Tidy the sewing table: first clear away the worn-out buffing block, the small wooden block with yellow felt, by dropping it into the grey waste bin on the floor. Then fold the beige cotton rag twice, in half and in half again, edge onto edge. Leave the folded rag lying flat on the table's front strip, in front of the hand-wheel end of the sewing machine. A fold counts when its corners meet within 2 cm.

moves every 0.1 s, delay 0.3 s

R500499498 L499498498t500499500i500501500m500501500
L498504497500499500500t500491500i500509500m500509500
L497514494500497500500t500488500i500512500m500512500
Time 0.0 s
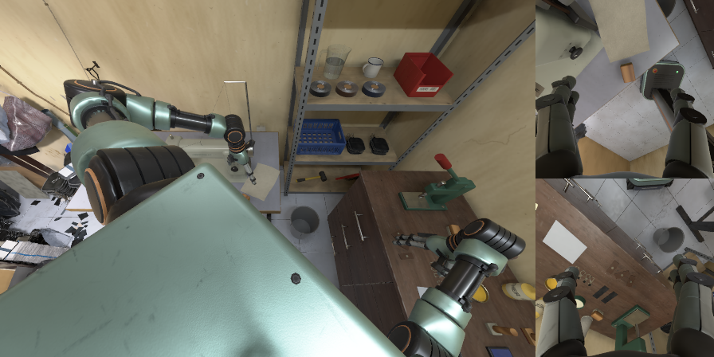C558 R628664277500600500430500571126t500425646i512574647m488574647e572618222 L471657361500600500570500429126t500575645i512426647m488426647e405561336

L496522492500495500500t500489500i500511500m500511500
R499499499 L496526491501494500500t500491500i500511500m500511500
L496529490501493500500t500493500i500511500m500511500
L497530490500493500500t500494500i500511500m500511500
L497530491500494500500t500494500i500511500m500511500
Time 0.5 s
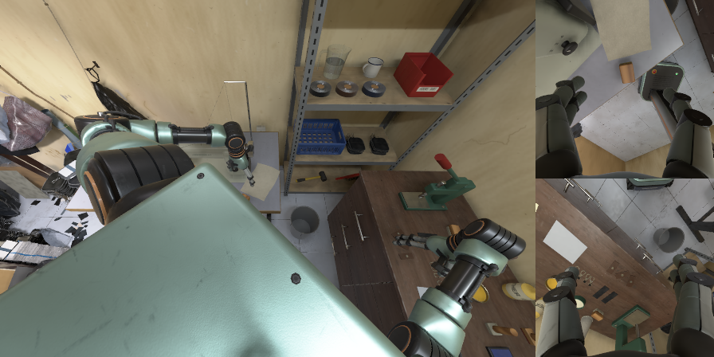C558 R628664277500600500430500571126t500425646i512574647m488574647e572618222 L470667359500600500575500433106t500562646i512439647m488439647e403581325

L496529491501494500500t500494500i500509500m500509500
L495530490501493500500t500493500i500504500m500504500
L495530490500493500500t500492500i500504500m500504500
L496529491500494500500t500502500i500501500m500501500
L497526492501495500500t500493500i500509499m500509499
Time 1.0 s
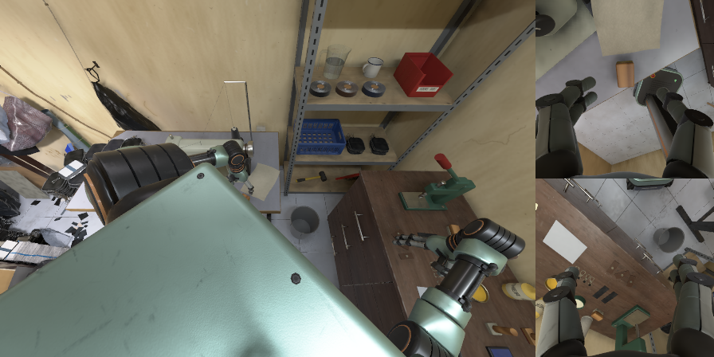C558 R628664277500600500430500571126t500425646i512574647m488574647e572618222 L468684354500600500583500444082t500553646i512454647m488454647e406599310

L498519494501496500500t500498500i500501500m500501500
L499508496t500495499
L500501498t500498499
hold
hold
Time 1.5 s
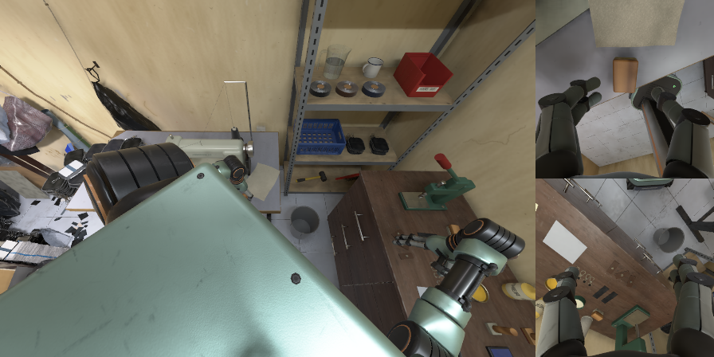C558 R628664278500600500430500571126t500425646i512574647m488574647e572618222 L466696351500600500587500451072t500547646i512458647m488458647e411607302

hold
hold
L499498499
hold
L500498498
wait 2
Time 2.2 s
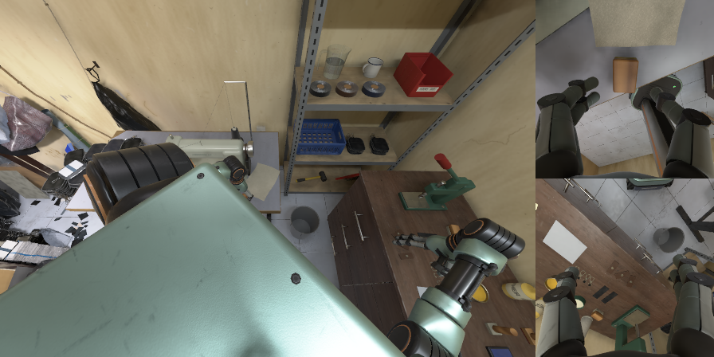C558 R628664278500600500430500571126t500425646i512574647m488574647e572618222 L466696351500600500587500450072t500545645i512456647m488456647e411607302

L500509499
L500520499
L500525499
L501524499
L501521499
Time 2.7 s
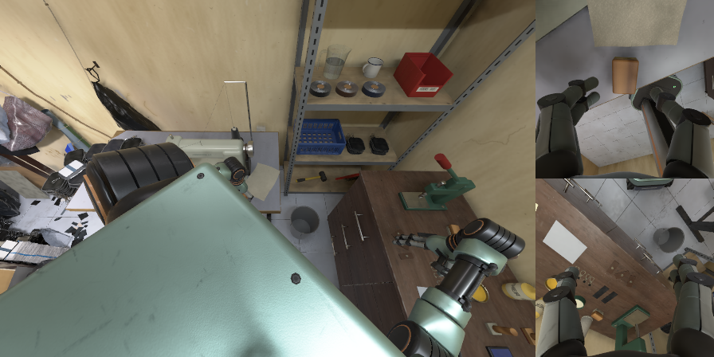C558 R628664277500600500430500571126t500425646i512574647m488574647e572618222 L466700351500600500587500451072t500545645i512456647m488456647e414610300

L500516499
L500508499
L500502499
hold
hold
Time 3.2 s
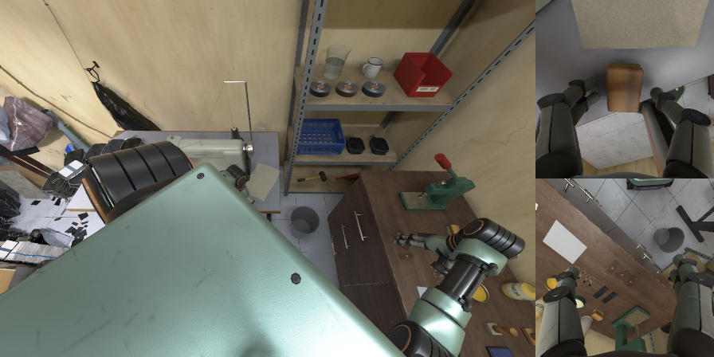C558 R628664277500600500430500571126t500425646i512574647m488574647e572618222 L466710351500600500587500450072t500545645i512456647m488456647e420616297

Lt500495501i500505500m500505500
hold
Lt500495500
Lt500495500i500505500m500505500
Lt500495500i500505500m500505500
Lt500495500i500505500m500505500
Lt500495500i500505500m500505500
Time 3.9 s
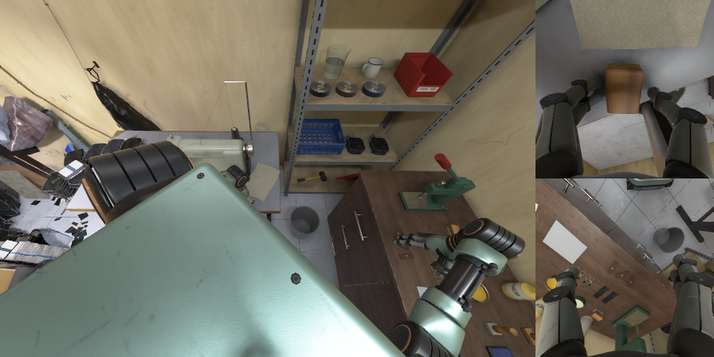C558 R628664277500600500430500571126t500425646i512574647m488574647e572618222 L467710351500600500587500450063t500540646i512461647m488461647e420616297

Lt500495500i500505500m500505500
Lt500495500i500505500m500505500
Lt500495500i500505500m500505500
Lt500494500i500506500m500506500
Lt500494500i500506500m500506500
